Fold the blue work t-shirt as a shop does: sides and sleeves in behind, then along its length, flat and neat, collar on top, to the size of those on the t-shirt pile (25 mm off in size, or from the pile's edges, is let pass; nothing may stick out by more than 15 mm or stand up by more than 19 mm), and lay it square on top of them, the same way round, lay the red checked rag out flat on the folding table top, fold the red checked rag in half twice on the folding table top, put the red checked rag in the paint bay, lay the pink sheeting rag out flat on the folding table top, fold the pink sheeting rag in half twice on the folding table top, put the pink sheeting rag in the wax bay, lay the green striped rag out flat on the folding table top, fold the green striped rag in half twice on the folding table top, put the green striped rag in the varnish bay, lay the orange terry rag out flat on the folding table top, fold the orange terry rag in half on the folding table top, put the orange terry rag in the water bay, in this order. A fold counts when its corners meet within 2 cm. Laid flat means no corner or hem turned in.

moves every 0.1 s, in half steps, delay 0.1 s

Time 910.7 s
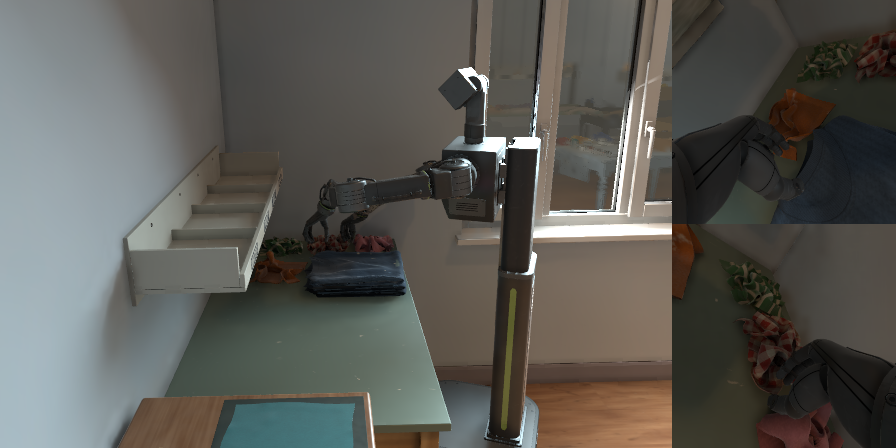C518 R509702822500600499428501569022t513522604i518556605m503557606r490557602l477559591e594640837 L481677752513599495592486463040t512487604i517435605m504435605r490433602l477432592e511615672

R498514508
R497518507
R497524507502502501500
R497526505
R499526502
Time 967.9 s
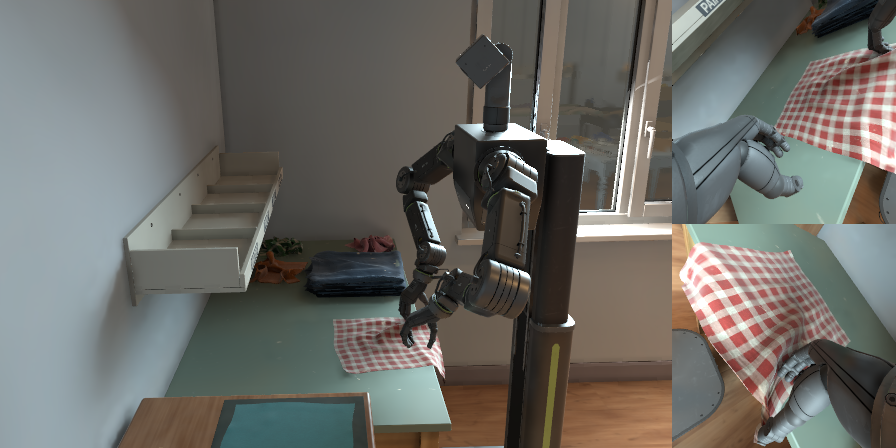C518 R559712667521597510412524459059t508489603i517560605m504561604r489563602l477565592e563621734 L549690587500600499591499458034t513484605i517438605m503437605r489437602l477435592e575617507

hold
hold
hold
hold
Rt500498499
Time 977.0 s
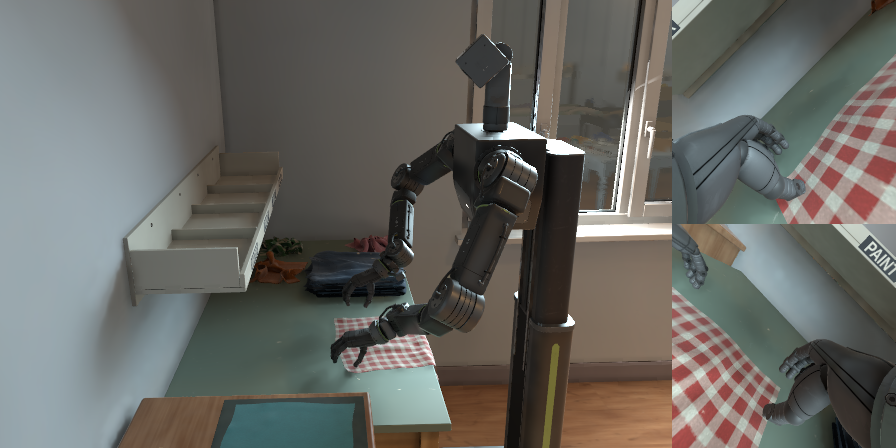C518 R508700666473596496405473483044t513511605i518568605m504568605r489568602l477570592e558620732 L502710602467594505593533487044t513489605i517433605m503432605r489432602l477431592e561639536

R432518504499506513500
R435524503499506511500
R439532503498504508500 L502498501
R455540501499502506500e483524466
R473544501e487524467 L502500501
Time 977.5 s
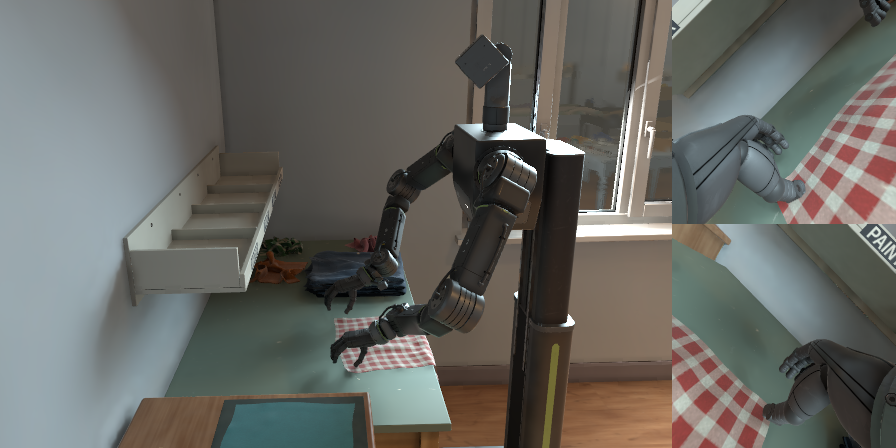C518 R495705666467594495407467486044t513511605i518568605m504568605r489568602l477570592e554624726 L502711603467594504593533487045t513490604i517433605m503432605r489432602l477431592e561640536

R489540499
R498530499
R503518499 Lt499500501
hold
L501502498
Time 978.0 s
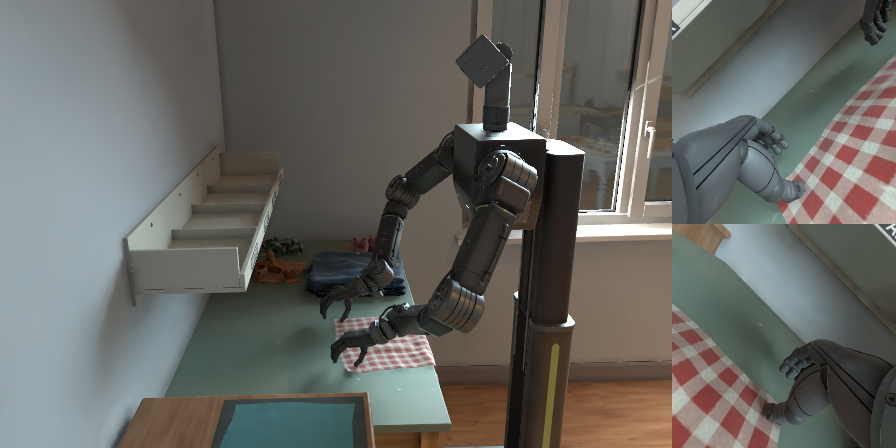C518 R494711666467594496407466486042t513513604i518568605m504568605r489568602l477570592e554627722 L502711603467594505593534487044t512489605i517433605m503432605r489432602l477431592e561640536

Lt500501500
hold
Rt500497500
L500500500
R500502500t500496500
R500500500t500496501
Rt500496501
Rt500496501 L501502498
hold
Rt500496500 L501500498
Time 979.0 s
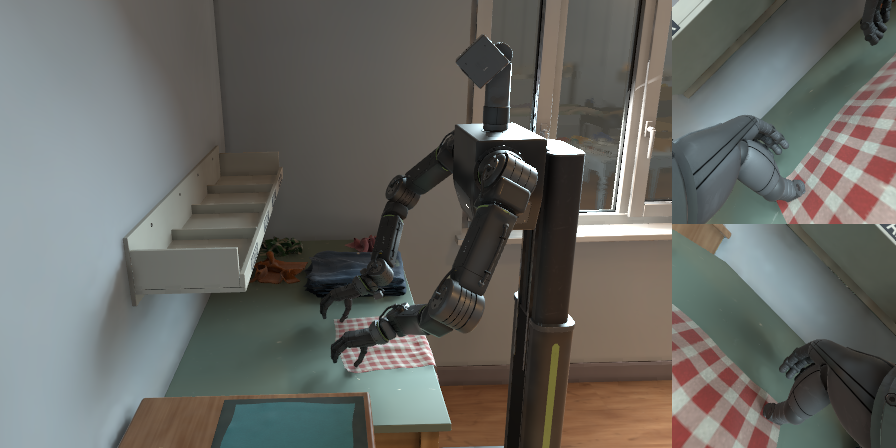C518 R494711666467594496407466486044t513512605i518568605m504568605r489568602l477570592e554627722 L502711602467594505593533487044t513489604i517433605m503432605r489432602l477431592e561640536

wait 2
Rt500496500 L500502500t499502500
R500500500 L498502499
R496500498 L494500499
R492500498t500496500 L486500498
R486500498t500496500 L478500496
R482502496 L472502494
R476502495t500499500 L468502494t500500501
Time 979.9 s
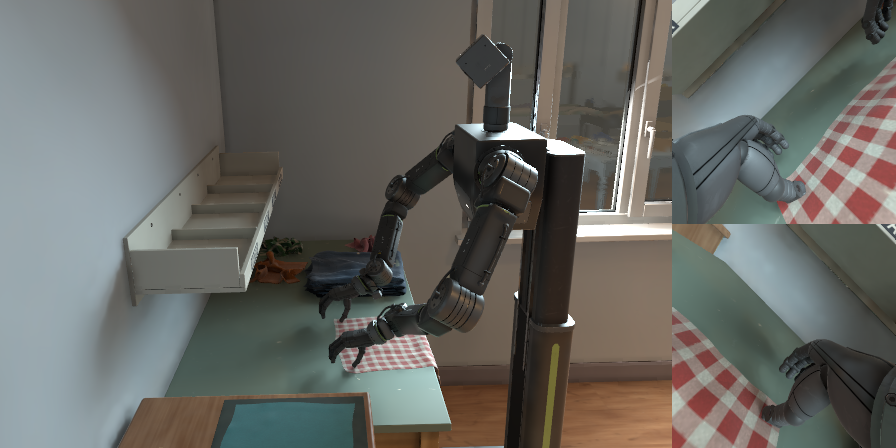C518 R492711666467594496407467486047t513508604i518568605m504568605r489568602l477570592e553627722 L499710602467594505593533487045t512490604i517433605m503432605r489432602l477431592e560639536

R476500495 L466500493
R473500496t500501500 L464500492t500499500
R473500496t500502500 L462502491
R474500494 L461500493
R474500494t500502500 L464500492
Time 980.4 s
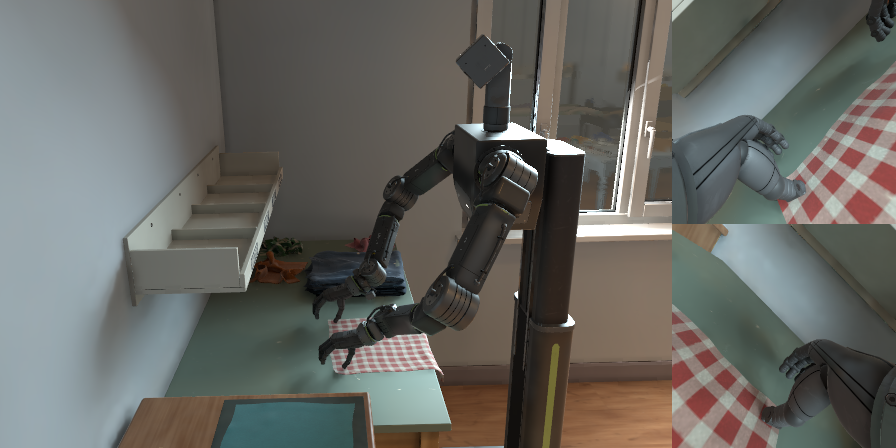C518 R486711665467594496407467486046t512509604i518568605m504568605r489568602l477570592e551627719 L491711600467594504593533487044t513489605i517433605m503432605r489432602l477431592e557638537

R474500494t500502500 L464500492
R473498496 L464500492
R474498494t500502500 L463498494
R476500495 L463500494
R476500495 L464500492
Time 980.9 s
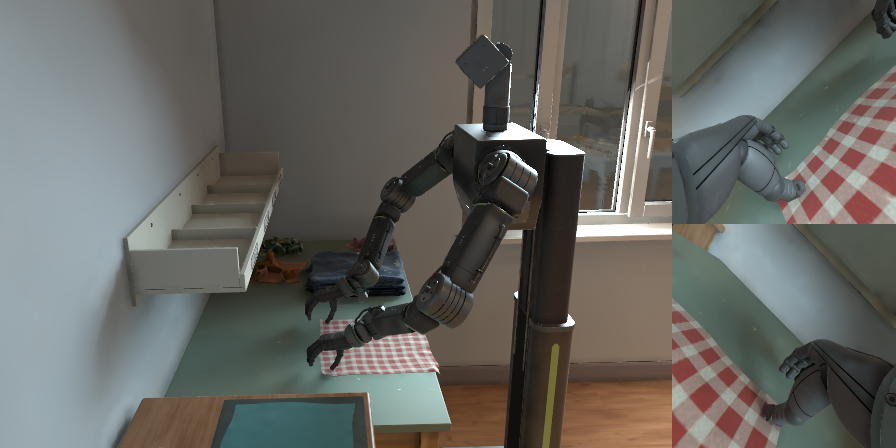C518 R481711664467594495407466486044t512511604i518568605m504568605r489568602l477570592e549628716 L484711599467594505593533487044t513489605i517433605m503432605r489432602l477431592e554637539

R476500495 L466500493
R476500495t500499500 L466500493
R474500494 L464500492
R475500497 L464500492
R476500495 L468500494t499500500
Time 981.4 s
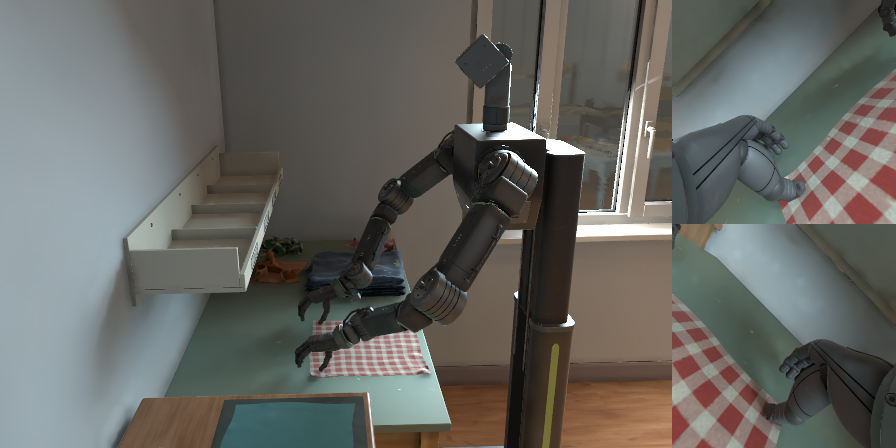C518 R475711663467594496407466486044t513511604i518568605m504568605r489568602l477570592e547628713 L476711598467594505593533487044t513489605i517433605m503432605r489432602l477431592e552637542

R479500497 L472500494
R486500498 L478500494
R489500499t500500501 L486500498
L492500498
hold
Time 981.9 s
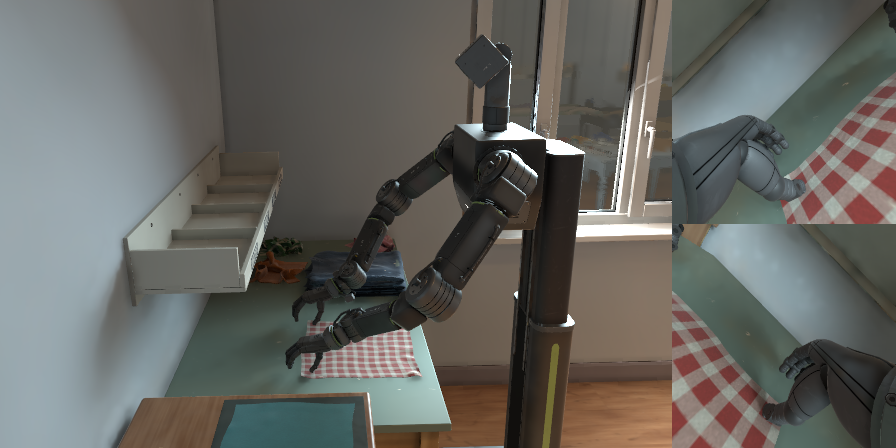C518 R472711663467594496407466486044t514511605i518568605m504568605r489568602l477570592e545628711 L472711597467594505593533487044t513489605i517433605m503432605r489432602l477431592e550636544

R501502498t498499500
hold
L501500498
hold
R502500501 L501498498t498501500
R502496501 L501494498
R502488501 L503486499
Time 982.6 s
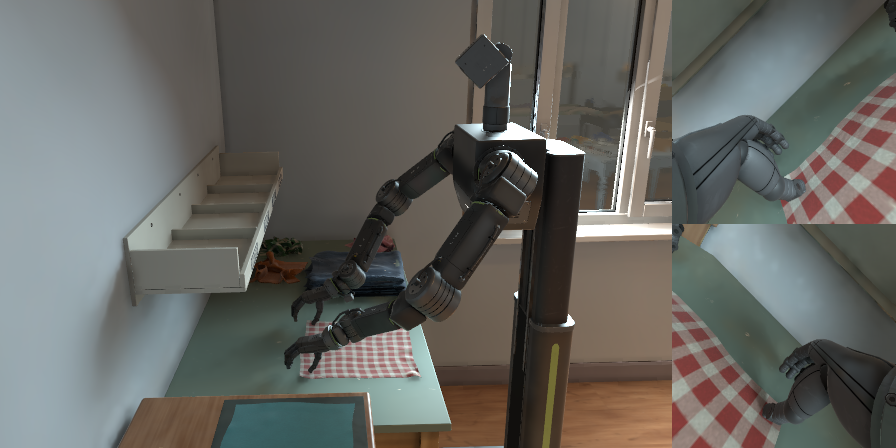C518 R472711663467594496407467486044t513511605i518568605m504568605r489568602l477570592e545628711 L471710596467594504593534487044t512489605i517433605m503432605r489432602l477431592e550636544

R504480500t498499499 L505478498
R505470498t500500499 L507470499t501500500
R506466501t501500500 L506464501
R504464500 L504462500
R504466500 L503466499
